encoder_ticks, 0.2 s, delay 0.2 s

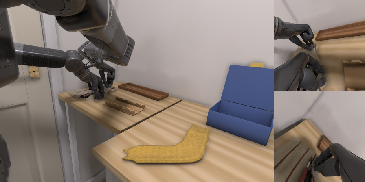R joints 67 25 -66 56 27 -92 79, 620 -317 39, -14 -10 -98, 57 -82 0, 0, tips 15 39 126, 24 51 126, 6 49 127, -10 42 58, -22 41 53. L joints 69 -18 -92 50 43 -47 66, 497 -273 16, -5 -24 -97, -93 37 -4, 11, tips 16 -29 125, 24 -53 126, 6 -59 124, -10 -40 66, -21 -39 60. Torso joints 328. Base. Camera -242 -285 273, 93 -22 -30, -22 -97 3
2811,2327,1292,2690,2350,999,2948,0,15,39,126,24,51,126,6,49,127,-10,42,58,-22,41,53,2837,1838,996,2618,2533,1510,2804,11,16,-29,125,24,-53,126,6,-59,124,-10,-40,66,-21,-39,60,328,0,0,2048

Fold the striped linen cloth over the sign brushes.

2812,2328,1292,2691,2350,998,2948,0,16,50,122,23,47,125,6,42,123,-11,42,58,-21,41,53,2832,1836,994,2605,2532,1518,2801,0,15,-38,125,24,-48,125,6,-53,126,-10,-40,66,-21,-39,60,328,0,0,2048
